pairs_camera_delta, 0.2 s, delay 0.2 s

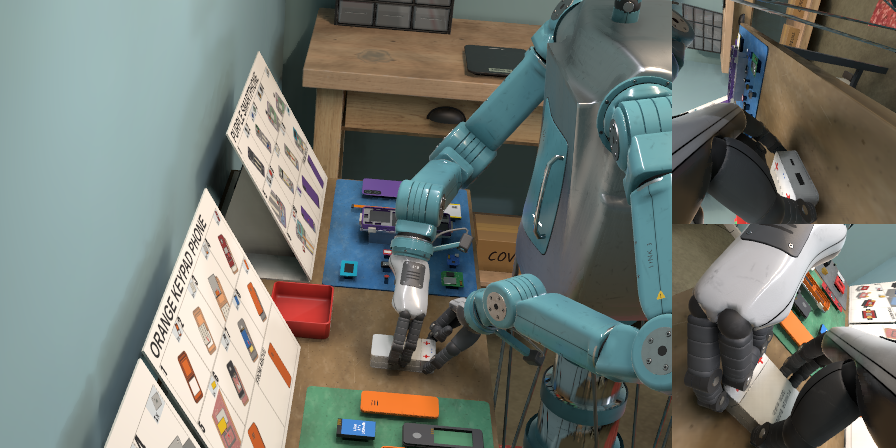R 99 188 1689, -20 86 46, -7 46 -89, 53, tips 15 12 125, 21 81 125, 4 81 125. L 145 199 1691, -62 67 40, -7 46 -89, 34, tips 14 -13 124, 15 -80 125, 6 -44 68. Base. Camera 961, 6 -89 -46

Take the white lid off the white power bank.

R: position x=+1 y=-4 z=-3 rotation rx=-0.2 ry=+0.0 rz=+0.0 grip=-14 thumb thumb_x=+3 thumb_y=+44 thumb_z=-13 index index_x=+0 index_y=-29 index_z=-7 middle middle_x=+0 middle_y=-16 middle_z=-4 | L: position x=-1 y=+3 z=+2 rotation rx=+0.1 ry=+0.0 rz=+0.0 grip=-14 thumb thumb_x=+4 thumb_y=-44 thumb_z=-14 index index_x=+6 index_y=+42 index_z=-15 middle middle_x=+0 middle_y=+0 middle_z=-4 | base forward=+0 left=+0 turn_left=+0.0
